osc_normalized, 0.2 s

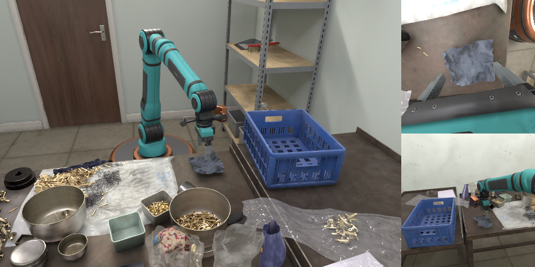R 695 204 857, 0 0 -100, -100 -8 0, 110. Camera 1737 -24 1511, -86 18 -47, 20 98 1

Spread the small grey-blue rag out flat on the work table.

[-0.046, 0.047, -0.039, 0.003, -0.012, 0.041, -0.27]
